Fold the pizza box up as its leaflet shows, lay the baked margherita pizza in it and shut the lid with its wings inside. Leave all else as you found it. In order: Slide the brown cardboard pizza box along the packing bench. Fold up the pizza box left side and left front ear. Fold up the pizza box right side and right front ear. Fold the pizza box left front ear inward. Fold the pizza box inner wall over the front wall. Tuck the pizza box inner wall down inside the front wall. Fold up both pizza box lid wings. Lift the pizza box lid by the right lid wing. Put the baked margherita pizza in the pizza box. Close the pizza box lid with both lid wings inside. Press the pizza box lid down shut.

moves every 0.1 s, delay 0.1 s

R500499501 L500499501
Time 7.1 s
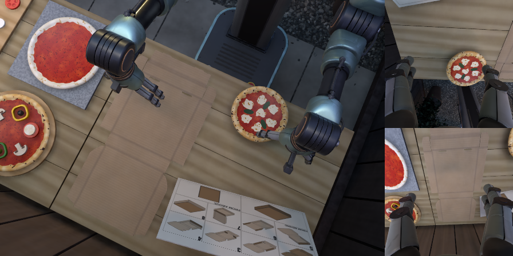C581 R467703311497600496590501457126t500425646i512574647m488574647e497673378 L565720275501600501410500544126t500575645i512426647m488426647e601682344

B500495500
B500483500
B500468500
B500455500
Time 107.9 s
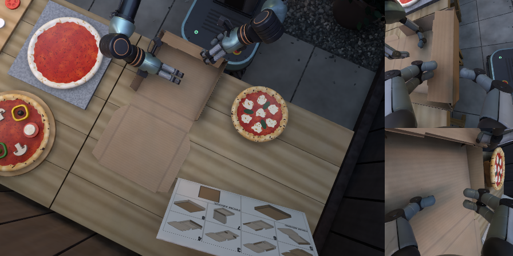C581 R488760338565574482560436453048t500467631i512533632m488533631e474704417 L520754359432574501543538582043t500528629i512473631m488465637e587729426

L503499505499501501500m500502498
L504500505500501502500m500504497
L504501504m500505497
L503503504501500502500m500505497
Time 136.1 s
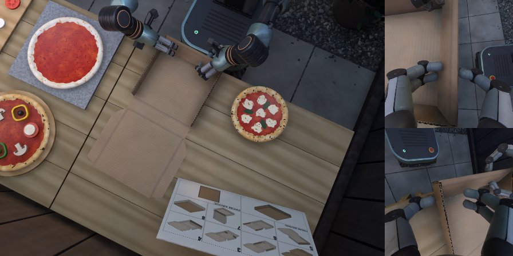C581 R482762364552585496571454447049t500466631i512533632m488533632e481719436 L517765351443581514549520585030t500524628i512482629m488474630e581727412

hold
L501503500499500500500t500497499i500503500
hold
Lt500496499i500504500
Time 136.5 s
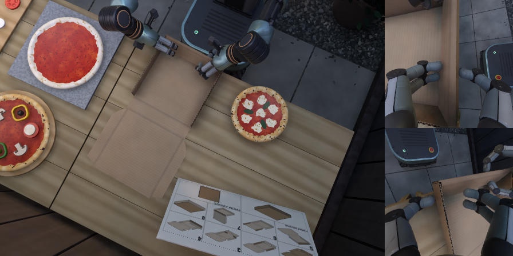C581 R482762364552585496571454447049t500466631i512533632m488533632e481719435 L517766351442581510548525584029t500525629i512481629m488477630e582728415

hold
Lt500493498m500504499
Lt500488495i500507497m500508497
L501502501t500484493i500511495m500512495
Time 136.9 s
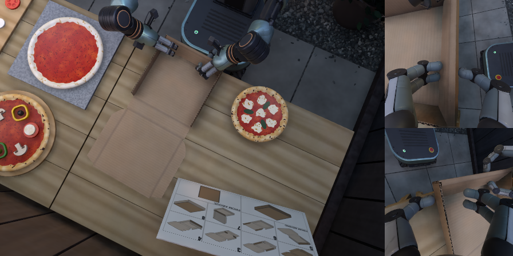C581 R482762364552585496571454447049t500466631i512533632m488533632e481719436 L517766351442581509548525584027t500524629i512482630m488478630e582728415

L501500502i500512494
Lt500488495i500513494m500511496
L501498503t500490496i500512495m500509497
Lt500493497i500509496m500507497
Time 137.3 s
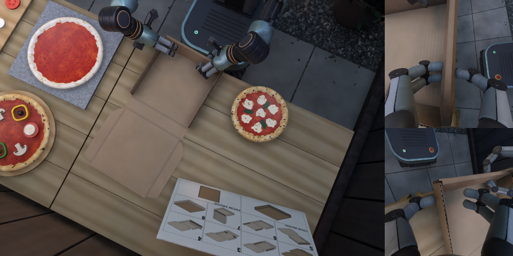C581 R482762364552585496571454447049t500466631i512533632m488533632e481719436 L517767351442581510548524584019t500518628i512484629m488482629e582728415

Lt500491496i500510495m500508497
Lt500489495i500511494m500509496
Lt500488494i500513493m500510495
hold
R499495502500503500500t500505499i500495499m500495499 Lt500486493i500515492m500512494
R498486503500509500500
R497482504500513500500m500496499
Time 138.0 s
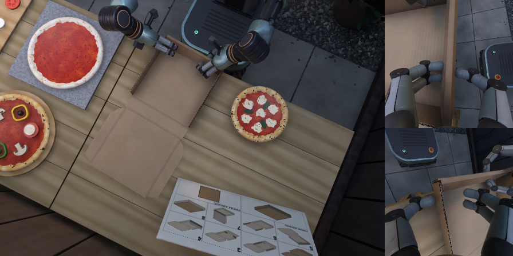C581 R482762364552585496571454446049t500466631i512533632m488533632e481720436 L517767351442581510548524584018t500519628i512484630m488482630e582728415

R498483503501513499500t500502499i500499499m500499499
R499486502502513497500t500504499i500498499m500498499
R500488500503512496500t500501500i500499500m500499500
R501489500504512496500t500502500i500498500m500498500
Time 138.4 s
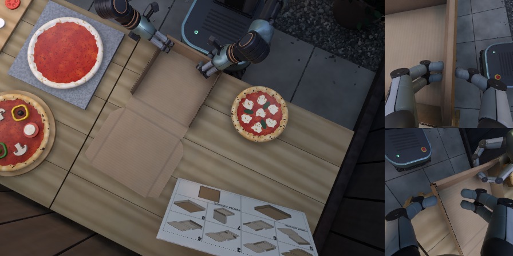C581 R481754365551585486557454432039t500472629i512528630m488528630e481722441 L517767352442581510548524584018t500518629i512484631m488482630e582728415

R501489501504512496500t500503499i500496499m500496499
R500490501504512496500t500499500i500499500m500499500
R500491501504512496500
R501493501504513495500
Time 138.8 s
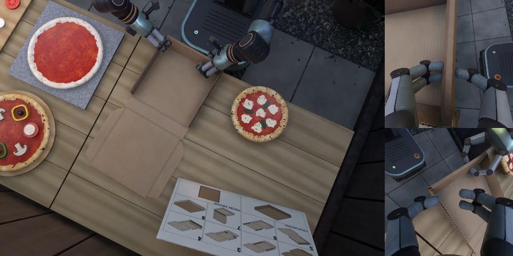C581 R481750364553583482541456420034t500474629i512525630m488525630e480723443 L517767351442581510548524584018t500518629i512484631m488482630e582728415

R502495501503512495500
R502497501504512496500i500501500
R502498501505512496500
R503499501505511495500
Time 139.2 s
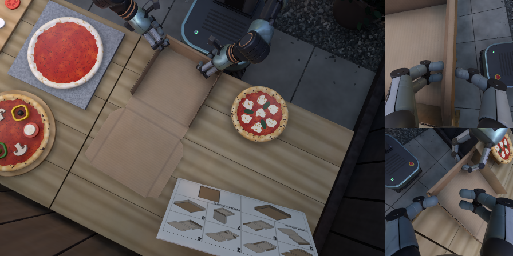C581 R482747364555580477524458413037t500472629i512526630m488526630e480724446 L517767351442581510549524584018t500518629i512484631m488482630e582728415

R505500501505510494500
R507500501505511494500
R508501501506511495500
R510502502506511495500
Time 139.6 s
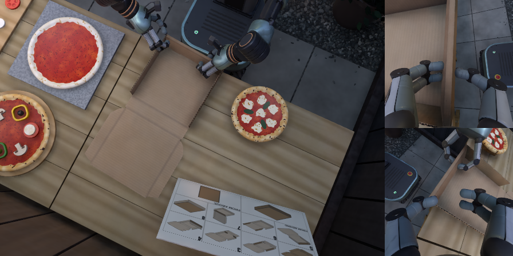C581 R483747363557577473503465406037t500472629i512526630m488526630e481725448 L517767351442581510549524584018t500518629i512484631m488482630e582728415

R511502501505511494500
R511502501505511494500
R512503501506511494500
R512503500505511495500
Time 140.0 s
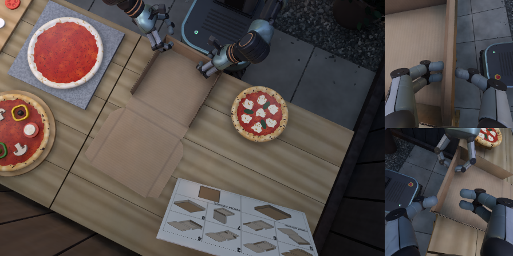C581 R488748363559575470485474405037t500472629i512526630m488526630e485726451 L517767351442581510549524584018t500518629i512484631m488482630e582728415

R511504500505511495500
R510504499505510494500
R510506499506510494500 Li500515490
R508510498506511495500
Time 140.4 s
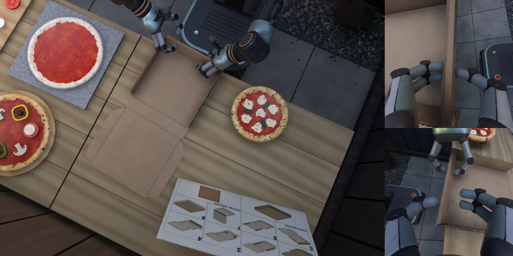C581 R492750362560572466467484407037t500472629i512526630m488526630e490727453 L517767351442581510548524584018t500518629i512484631m488482630e582728415

R508517498506511495500
R507524498504508495500
R505529498502504497500
R503524500
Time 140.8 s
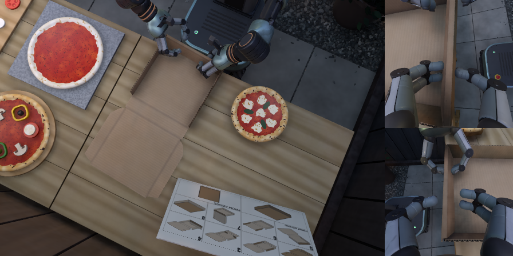C581 R495756361560571464454494411037t500472629i512526630m488526630e493727455 L517767351442581510549524584018t500518629i512484630m488482630e582728415

R501511501500501501500
R500502501
hold
hold
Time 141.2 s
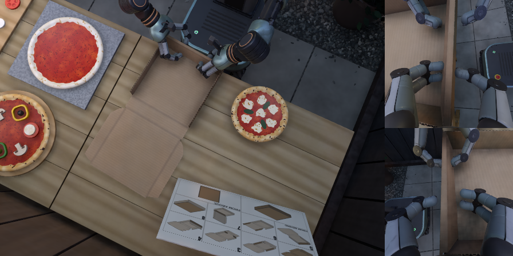C581 R496764360560571463451496413037t500472629i512526630m488526630e493728456 L517767351442581510549524584018t500518629i512485630m488482630e582728415

Rt500506500i500495500m500495500
hold
Ri500495500m500495500
Rt500502500i500495500m500495500
Rt500502500i500495500m500495500
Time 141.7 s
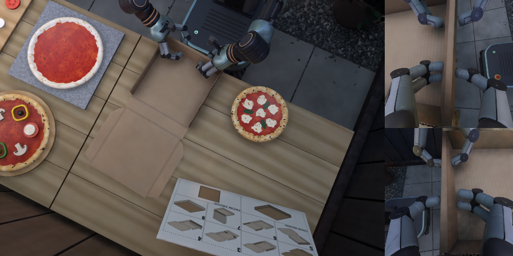C581 R496764360560571463451495413027t500477629i512522630m488521630e493728456 L517767351442581510549524584018t500518629i512485630m488482630e582728415

Rt500502500i500495500m500495500
Rt500503500i500495500m500500501
R501499501t500504500i500495500m500501500
Rt500504500i500495500 Lt500488495m500510496
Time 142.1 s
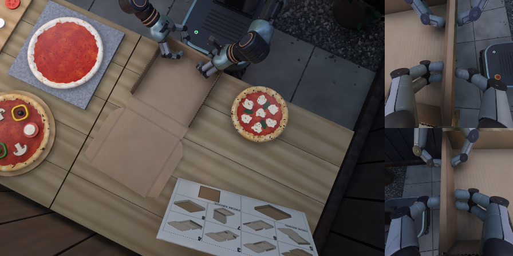C581 R496764360560571463451495413020t500480630i512516630m488518631e493728456 L517767352442581510549524584018t500518629i512485630m488483630e582728415

Rt500499499i500495500 Lt500491497i500512492m500508497
Ri500498500 Lt500490496i500514491m500509496
Rt500505497i500496498m500495498 Lt500488494m500510495
Rt500512494i500492495m500490495 Lt500486493i500515490m500511494
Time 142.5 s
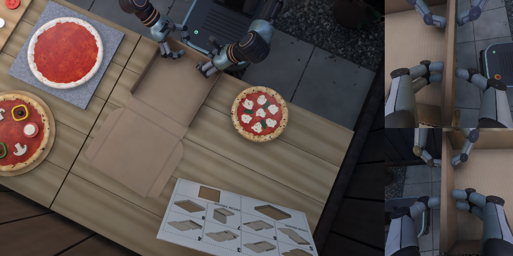C581 R496764360560571463451495413019t500480629i512512631m488519631e493728456 L517767351442581510549524584018t500519629i512485630m488483631e582728415

R501499501t500516492i500488493m500488494
Rt500514492m500488494 L500500501
Rt500514492i500487493m500487494 L500500501i500515490
R500499502 L500500501
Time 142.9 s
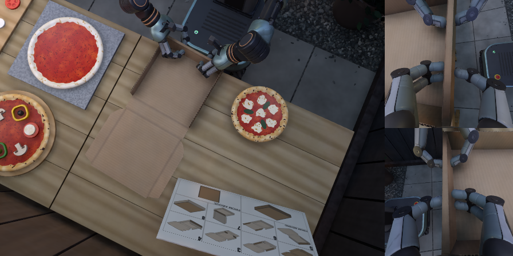C581 R496764360560571463451495413013t500484628i512512630m488516630e494728456 L517767352443581510549524584014t500517629i512486629m488485630e582728415

Rt500513493i500486493 Lt500488494m500507496
R500499502i500487493 L501499501t500487494i500515492m500508497
hold
hold
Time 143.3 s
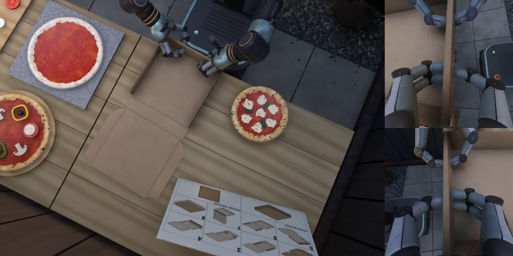C581 R496764361560570462451495413010t500486629i512511630m488514630e494728456 L517767352443581510549524584012t500516629i512487629m488487629e582728416

L500500501t500486493i500516491m500508496
Rt500514492i500486492m500490495
hold
hold
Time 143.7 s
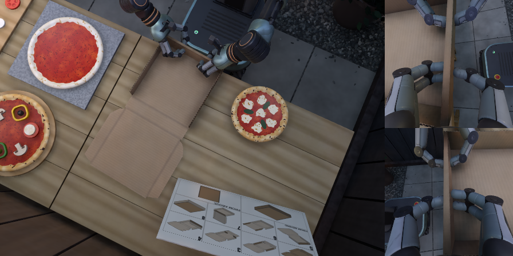C581 R496764361560571463451495413008t500486629i512511630m488513630e494728456 L517767352443581510548524584010t500515629i512488629m488488629e582728416

hold
hold
Rt500513492i500485492m500491496 Lt500486492i500516491m500506498
Rt500510494i500487494m500494497
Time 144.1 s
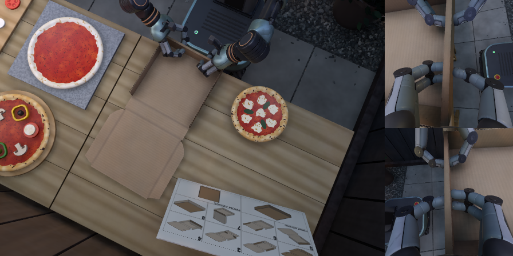C581 R496764361560571463451495413006t500488628i512510630m488511629e494728456 L517767352443581510548524584008t500514629i512489629m488490628e582728416

Rt500508495i500488495m500495498
hold
hold
hold
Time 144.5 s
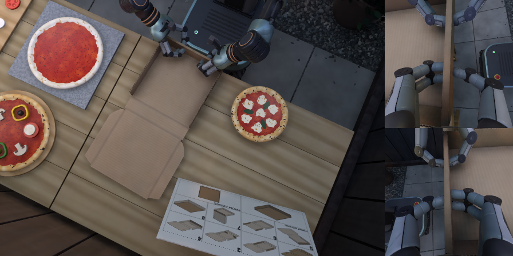C581 R496764361560571463451495413005t500488629i512509631m488511630e494728456 L517767352443581510548524584007t500514630i512489629m488490629e582728416

hold
hold
Lt500486491m500505499
hold
hold
hold
hold
hold
Lt500485490m500504499
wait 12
Lt500485489m500503500
hold
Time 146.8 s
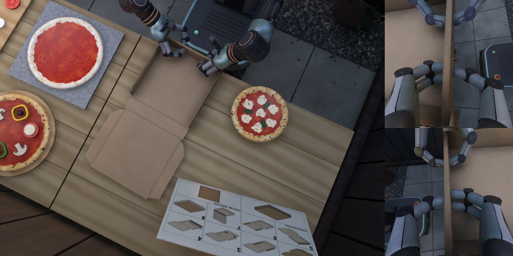C581 R496764361560571463451495413005t500488629i512510631m488511630e494728456 L517767352443581510548524584007t500514630i512490629m488491629e582728416

Rt500505497i500494497m500498499 Lt500492495i500508496m500502500
Rt500501500i500499500m500499500 Lt500500501i500501500m500501500
Rt500498500i500501500m500502500 Lt500502500i500499500m500499500
Rt500497500i500503500m500503500 Lt500503500i500498500m500497500
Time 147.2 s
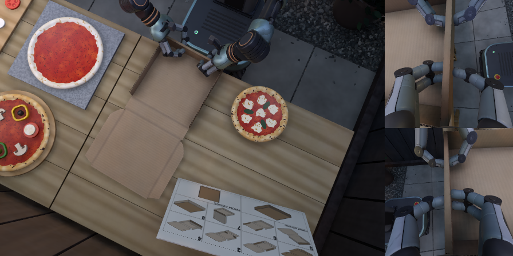C581 R496764361560571463451495413006t500487629i512510631m488511630e494728456 L517767352443581510548524584007t500514630i512489630m488491629e582728416

Rt500496500i500504500m500504500 Lt500504500i500497500m500496500
Rt500493501i500508500m500506500 Lt500506500i500494500m500492501
Rt500496500 Lt500503500i500494501m500491502
Lm500491502
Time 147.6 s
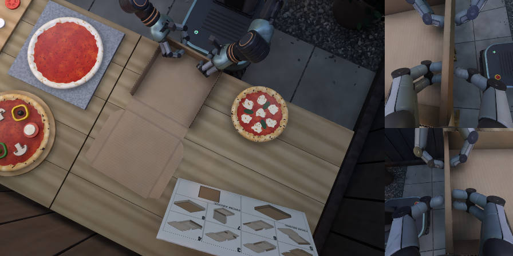C581 R496764361560571463451495413016t500482629i512515631m488515630e494728456 L517767352442581510548524584016t500519630i512485630m488487629e582728416

hold
Lm500496501
Lm500500501
Lm500502501
